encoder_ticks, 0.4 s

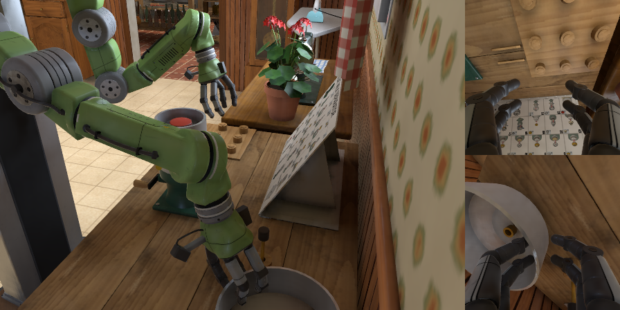R joints 0 48 11 24 160 76 8, 747 -199 61, 31 1 -95, -82 50 -26, 26, tips 19 -21 146, 18 21 146, -18 21 146, -18 -21 146. L joints 28 7 -10 133 70 -148 -53, 438 341 142, 34 0 -94, 0 100 0, 69, tips 19 43 146, 18 -43 146, -18 -43 146, -18 42 146. Torso joints 706. Base. Camera 924 -623 574, -37 79 -48, 90 43 1
2054,2590,2179,2318,3865,2913,2138,26,19,-21,146,18,21,146,-18,21,146,-18,-21,146,2367,2132,1937,3562,2847,364,1448,69,19,43,146,18,-43,146,-18,-43,146,-18,42,146,706,0,0,2048

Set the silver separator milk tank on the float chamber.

2054,2589,2179,2319,3865,2913,2138,16,19,-16,147,18,16,146,-18,16,146,-18,-15,147,2367,2133,1937,3561,2847,364,1448,70,19,43,146,18,-43,146,-18,-43,146,-18,43,146,706,0,0,2048
